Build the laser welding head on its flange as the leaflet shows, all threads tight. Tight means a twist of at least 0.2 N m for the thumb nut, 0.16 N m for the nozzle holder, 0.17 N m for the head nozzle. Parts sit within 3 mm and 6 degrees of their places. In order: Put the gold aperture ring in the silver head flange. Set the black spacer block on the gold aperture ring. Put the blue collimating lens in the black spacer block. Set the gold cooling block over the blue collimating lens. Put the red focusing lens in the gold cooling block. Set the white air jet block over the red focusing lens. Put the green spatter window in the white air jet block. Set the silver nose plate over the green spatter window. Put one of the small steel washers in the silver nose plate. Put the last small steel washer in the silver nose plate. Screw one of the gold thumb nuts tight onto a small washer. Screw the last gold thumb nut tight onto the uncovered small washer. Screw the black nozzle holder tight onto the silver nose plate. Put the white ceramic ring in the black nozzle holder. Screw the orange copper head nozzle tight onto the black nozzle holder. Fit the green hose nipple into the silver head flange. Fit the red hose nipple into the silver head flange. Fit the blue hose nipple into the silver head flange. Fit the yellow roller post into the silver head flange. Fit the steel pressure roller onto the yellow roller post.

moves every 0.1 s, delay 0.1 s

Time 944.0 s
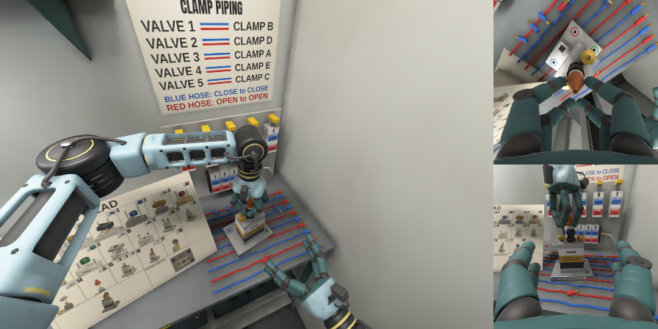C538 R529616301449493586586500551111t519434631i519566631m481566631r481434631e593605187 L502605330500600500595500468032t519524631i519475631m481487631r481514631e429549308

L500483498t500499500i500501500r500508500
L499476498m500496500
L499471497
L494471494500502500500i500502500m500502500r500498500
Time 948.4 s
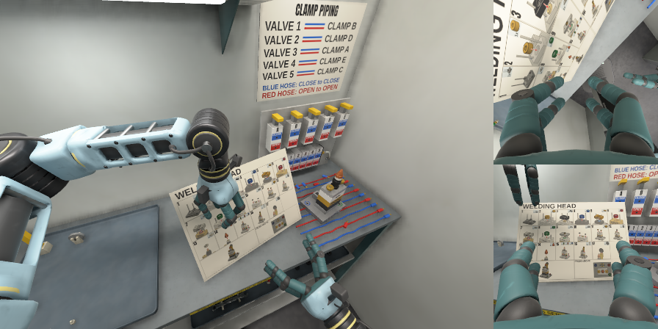C538 R529616301449493586586500551111t519434631i519566631m481566631r481434631e594605187 L485590313500600500586500449033t519525631i519475631m481475631r481524631e411545301

L489498493500501500500
L481497489
L473496485500502500500m500501500
L464495480500503500500
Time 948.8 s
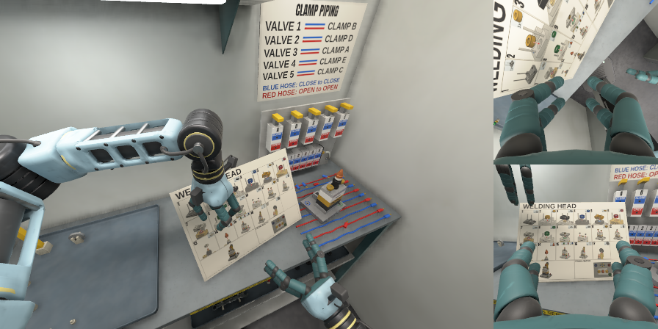C538 R529616301449493586586500551111t519434631i519566631m481566631r481434631e593605187 L480590311501600501586500448032t519524631i519475631m481475631r481524631e406545298

L457495477500503500500
L451495475500504501500
L447495474500504501500
L445499478499504501500
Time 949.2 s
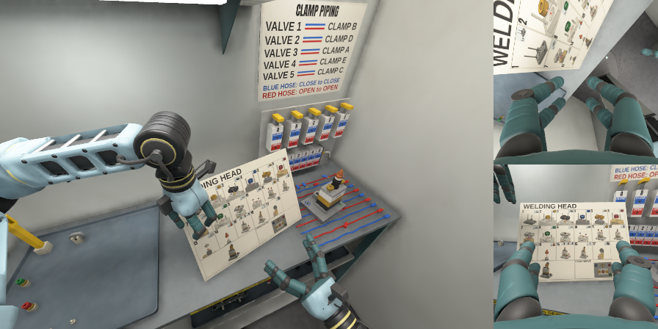C538 R529616301449493586586500551111t519434631i519566631m481566631r481434631e594605187 L466588304501600501584500445032t519524631i519475631m481476631r481524631e393547287

L443504482499504501500
L441509487499504501500
L440512491499504501500
L441514492499504501500
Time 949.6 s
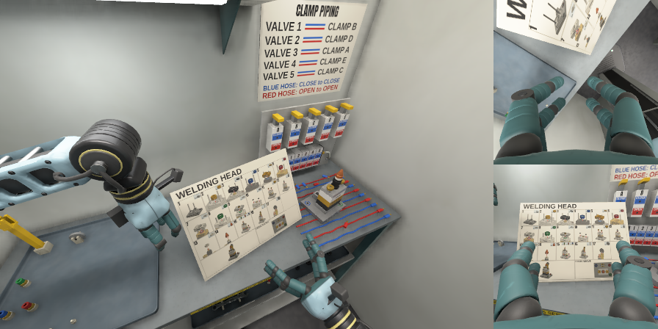C538 R529616301449493586586500551111t519434631i519566631m481566631r481434631e594605188 L446591299501600501581500441032t519524631i519475631m481476631r481524631e381552269

L442514492500504501500
L442515493500504501500
L441515494500504501500e492513436
L440515495500504501500
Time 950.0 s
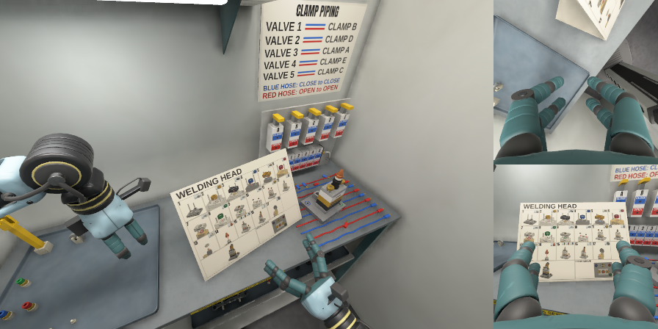C538 R529616301449493586586500551111t519434631i519566631m481566631r481434631e594605188 L428595298501600501578499438032t519524631i519475631m481476631r481524631e375556248

L439515494500504501500
L439514495500504501500e504510449
Re499497500 L439514495500504502500
L440515496499504502500e506507465
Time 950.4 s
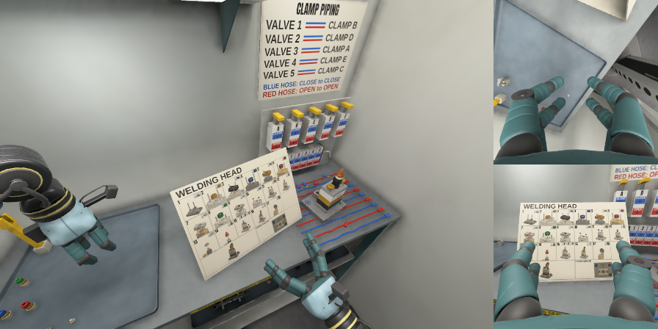C538 R529614301449493586586500551111t519434631i519566631m481566631r481434631e594605188 L412598297502600501576499435032t519524631i519475631m481476631r481524631e376558231

Re499496501 L441516498499504503500
L442518500497503504500e504504484
L443519503497504505500
L443521504496504505500
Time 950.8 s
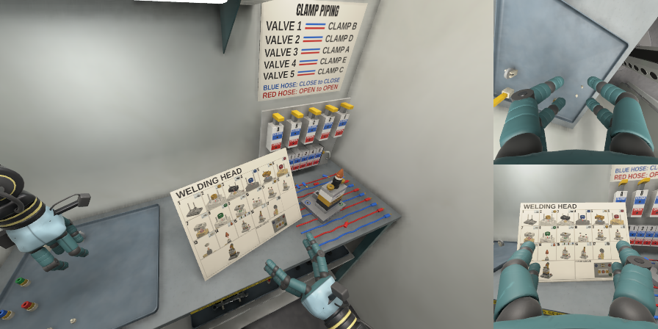C538 R529616301449493586586500551111t519434631i519566631m481566631r481434631e594605188 L393605297499600498573500432032t519524631i519475631m481476631r481524631e377559224

L443523504496504506500
L443523503495504506500e499498505
L444524502495504506500
L444524502495504506500
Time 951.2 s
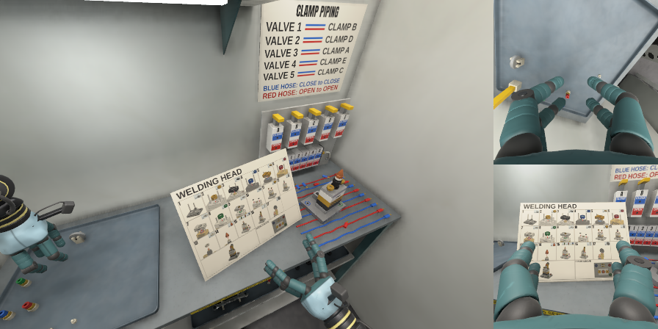C538 R529616301449493586586500551111t519434631i519566631m481566631r481434631e594605188 L374614298494600493570499428032t519524631i519475631m481476631r481524631e377560225

L444525503496504507500
L444524503496504507500e497499515
R501500500 L444524503496504507500
L444524502496504507500
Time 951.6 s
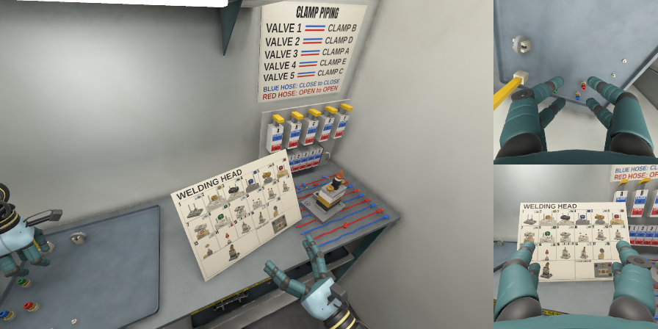C538 R529616301449493586586500551111t519434631i519566631m481566631r481434631e594605188 L356621299488599488567499426032t519524631i519476631m481476631r481524631e376558230

L445524502496504506500
L449525502496504506500
L455526502496504505500
L468529502e499504521
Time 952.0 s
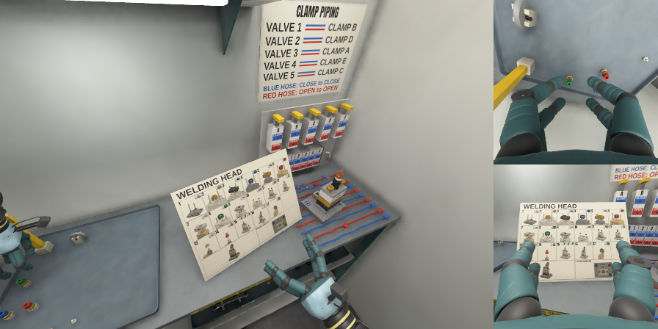C538 R529616301449493586586500551111t519434631i519566631m481566631r481434631e594605188 L341629300483597484564499423032t519524631i519476631m481476631r481524631e375558237

L480530501499502504500
L491527500
L497521499
L500514499
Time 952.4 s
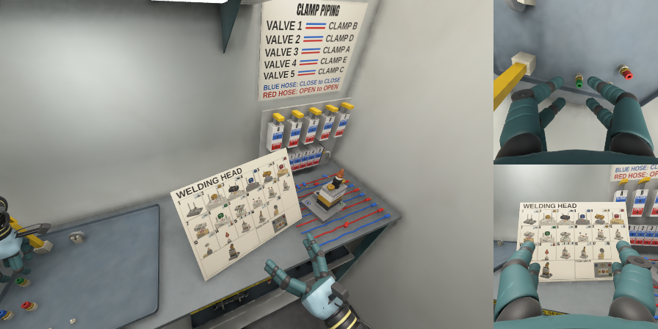C538 R529615301449493586586500551111t519434631i519566631m481566631r481434631e594605188 L337636300480597484563500422032t519524631i519476631m481476631r481524631e375558241

hold
L500502499500500500500
L500500499
hold
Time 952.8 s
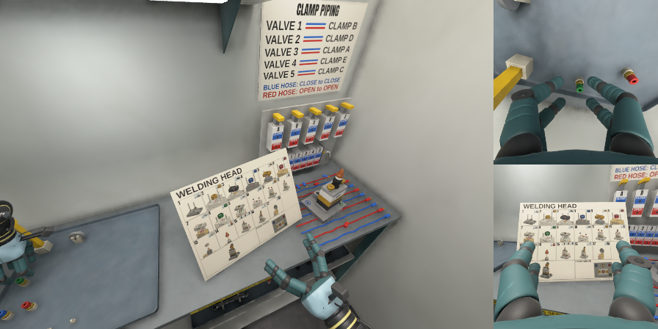C538 R529615301449493586586500551111t519434631i519566631m481566631r481434631e594605188 L337638300480597484563500422032t519524631i519476631m481476631r481524631e375558242

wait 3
L502499500
L503499501
hold
hold
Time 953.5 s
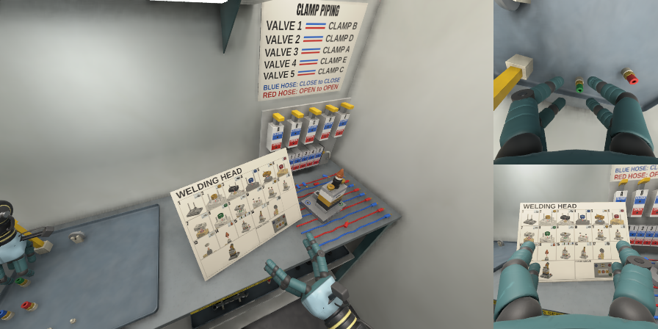C538 R529615301449493586586500551111t519434631i519566631m481566631r481434631e594605188 L337638300480597484563500422032t519524631i519476631m481476631r481524631e375558242

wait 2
L501500499i500501500r500499500
L501501498
L501502497t500499500
L502504497
L502505496i500502500m500503500r500498500
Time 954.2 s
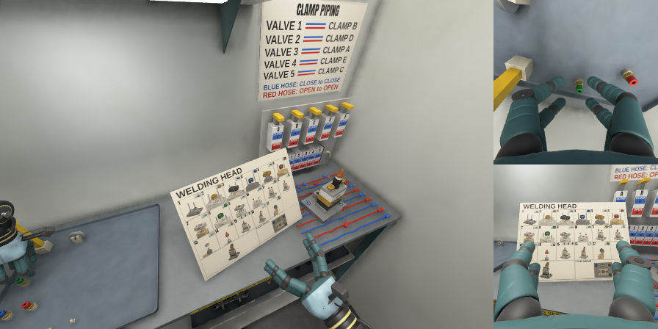C538 R529615301449493586586500551111t519434631i519566631m481566631r481434631e594605188 L337639300480597484563500422031t519523631i519476631m481476631r481524631e375558242

L502506496i500501500m500501500r500499500
L502507496
L502507496t500499500i500501500m500501500r500499500
L502507497
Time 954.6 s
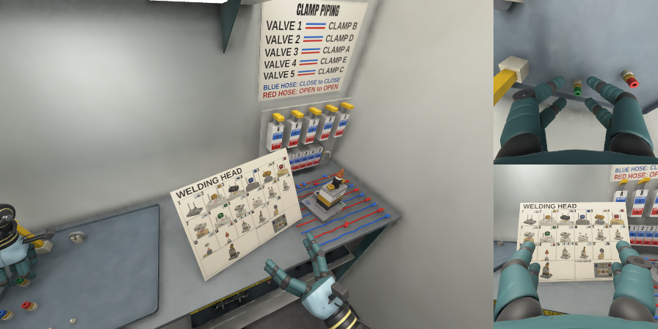C538 R529615301449493586586500551111t519434631i519566631m481566631r481434631e594605188 L338641298480597483563500422029t519523631i519477631m481478631r481522631e375558242

L502507498
L502507498
L502507498t500499500i500502500m500502500r500498500
L501506499i500501500m500501500r500499500
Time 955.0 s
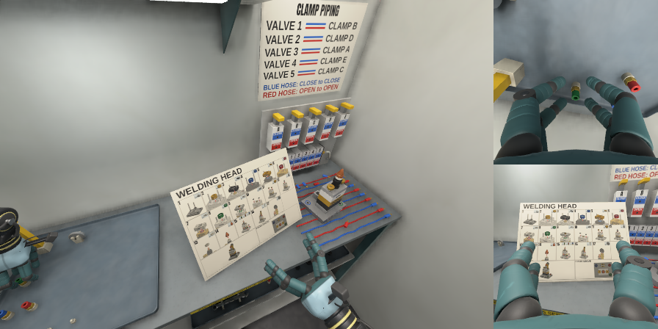C538 R529615301449493586586500551111t519434631i519566631m481566631r481434631e594605188 L338644298480597484563500422027t519522631i519478631m481479631r481521631e375558243

L501506499
L501506499
L501505499
hold
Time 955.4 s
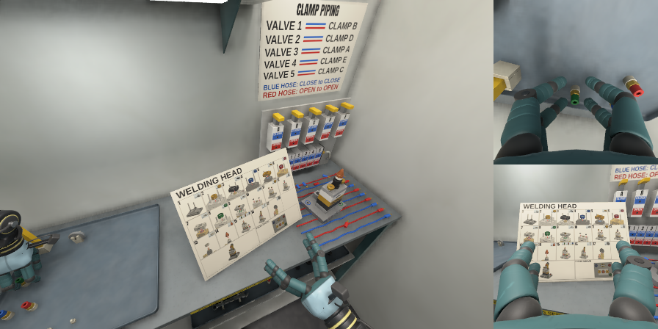C538 R529615301449493586586500551111t519434631i519566631m481566631r481434631e594605188 L338646298480597484563500422026t519521631i519479631m481479631r481521631e375558244

hold
L501500499
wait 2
Lt500499499i500503499m500503499r500498499
Lt500495499i500508498m500508498r500493498
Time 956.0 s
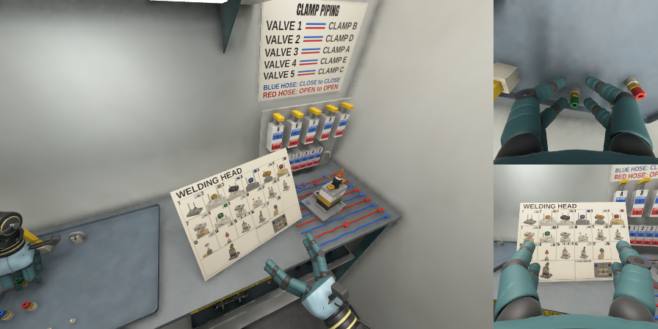C538 R529615301449493586586500551111t519434631i519566631m481566631r481434631e594605188 L338646298480597484563500422025t519521631i519479631m481480631r481521631e375558244

L500499500t499500500i500501500m500501500r500499500
Lt500498500i500504499m500504499r500496499
L499500500t500501501i500499501m500499501r500501501
Lt500497499i500505499m500505499r500496499
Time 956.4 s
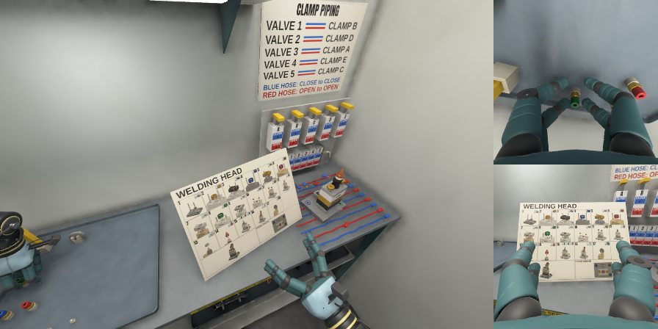C538 R529615301449493586586500551111t519434631i519566631m481566631r481434631e594605188 L338646298480597484563500422019t519519631i519483630m481484630r481517630e375558244

Lt500501500i500499500m500500501r500501500
Lt500497499i500505499m500505499r500496499
Lt500501501i500500501m500500501r500501501
Lt500497499i500505499m500505498r500496499
Lt500496499i500507498m500507497r500493498
Lt500494499m500508497r500492498
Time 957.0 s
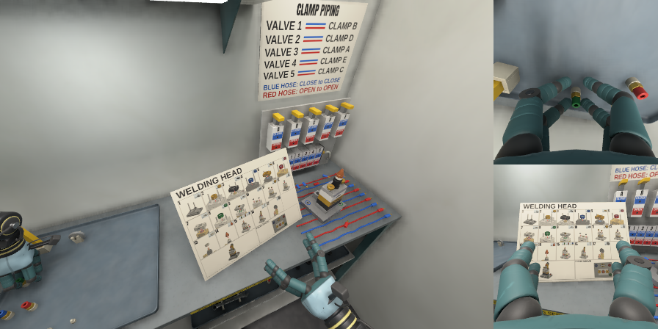C538 R529615301449493586586500551111t519434631i519566631m481566631r481434631e594605188 L338647298480597484563500422013t519517630i519487630m481487630r481515630e375558244

Lt500496499i500505498
Li500503499m500507498r500493498
hold
hold
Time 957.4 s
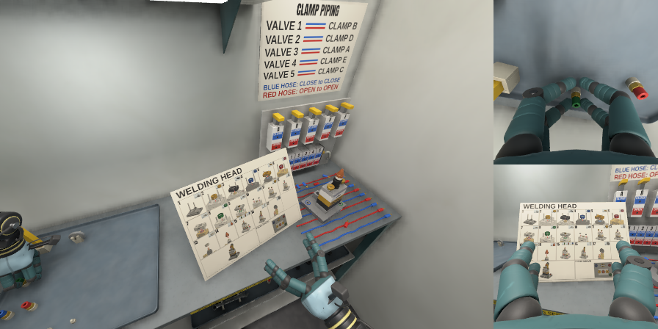C538 R529615301449493586586500551111t519434631i519566631m481566631r481434631e594605188 L338647298480597484563500422002t519512629i519493628m481488630r481514630e375558244

hold
hold
hold
hold
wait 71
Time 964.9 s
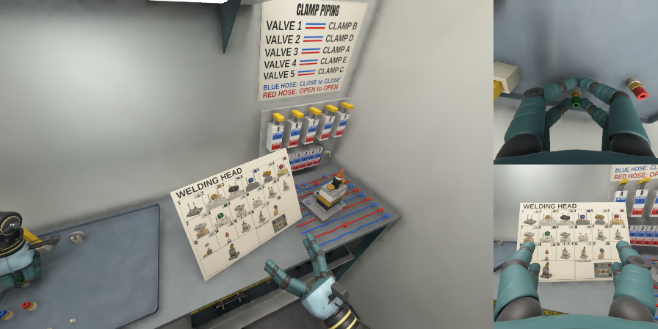C538 R529615301449493586586500551111t519434631i519566631m481566631r481434631e594605188 L338647298480597484563500422002t519512629i519494628m481488630r481514630e375558244

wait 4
L501498500
L501497500
L501495500
L501494499
L501493499
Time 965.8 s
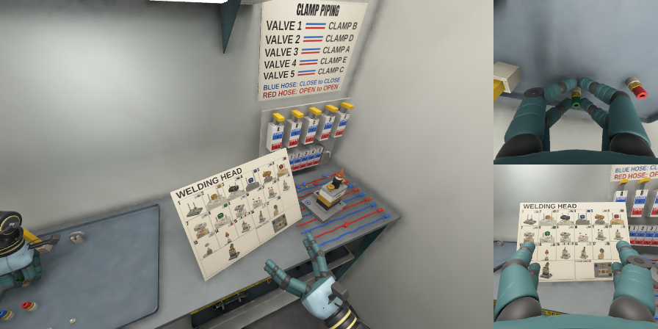C538 R529615301449493586586500551111t519434631i519566631m481566631r481434631e594605188 L338646298480597484563500422002t519512629i519494628m481488630r481514630e375558244

L501492500
L501491500
L501490500
L501491499
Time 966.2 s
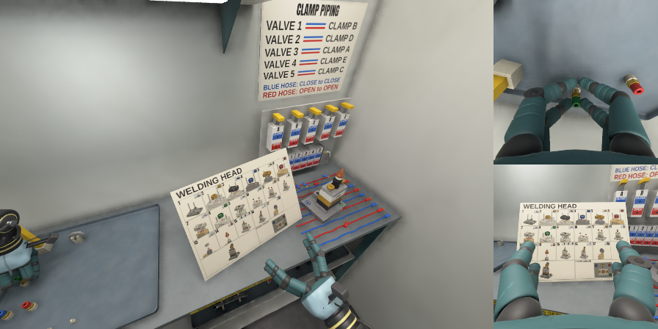C538 R529615301449493586586500551111t519434631i519566631m481566631r481434631e594605188 L338643298480597484563500422002t519512629i519494628m481488630r481514630e375558243

L501491499
L501492499
L501492499
L501494500
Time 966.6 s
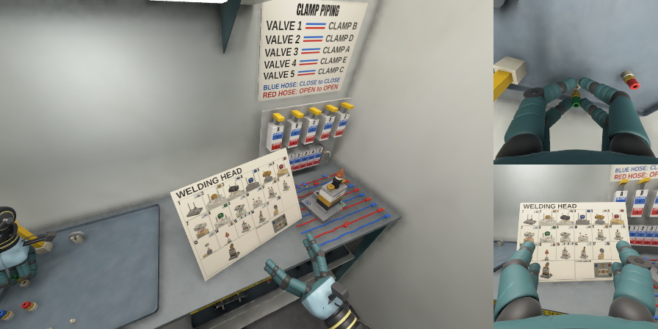C538 R529615301449493586586500551111t519434631i519566631m481566631r481434631e594605188 L338641298480597484563500422002t519512629i519494628m481488630r481514630e375558242

L501495500
hold
hold
hold
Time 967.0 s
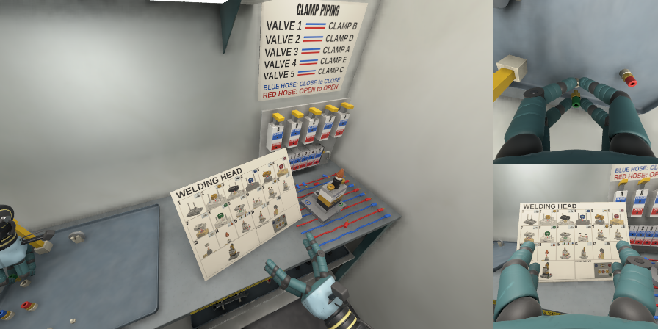C538 R529615301449493586586500551111t519434631i519566631m481566631r481434631e594605188 L338640298480597484563500422002t519512629i519494628m481488630r481514630e375557241

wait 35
Re499495501 L502496499e500494501
L504493498
L507490497
L509487496
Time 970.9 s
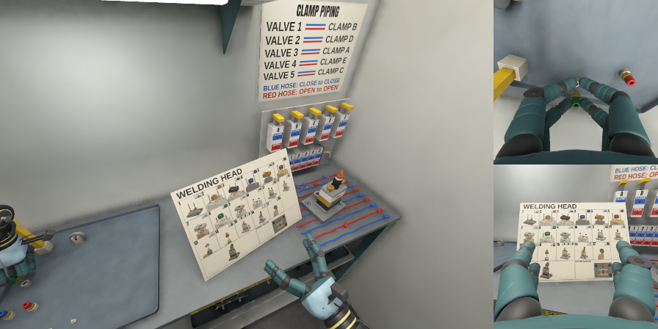C538 R529617301449493586586500551111t519434631i519566631m481566631r481434631e594605188 L339640298480597484563500422002t519512629i519494628m481488630r481514630e375557241

L513484495
L517482495500501500500
L523481496
L527482497
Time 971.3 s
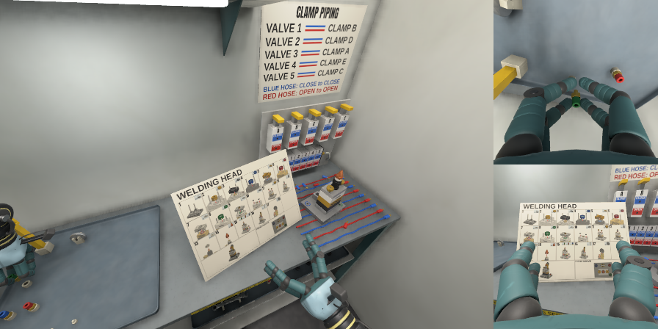C538 R529617301449493586586500551111t519434631i519566631m481566631r481434631e594605188 L343635297480597484562500422002t519512629i519494628m481488630r481514630e375556236

L532483497
L536484498500501500500
L538486497e501500488
L538487497
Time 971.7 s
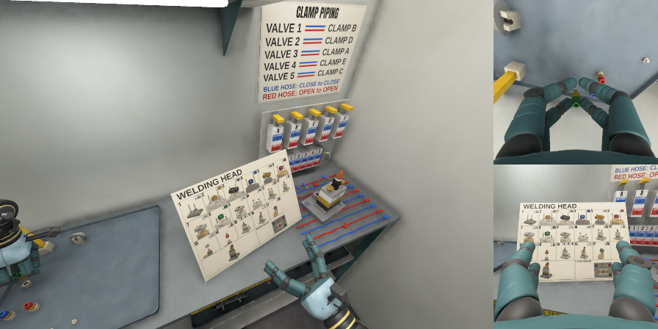C538 R529617301449493586586500551111t519434631i519566631m481566631r481434631e594605188 L352631296479597485562501421002t519512629i519494628m481488630r481514630e376555232

L538488498500501499500
L539488498
L539487499499501499500
L538487499
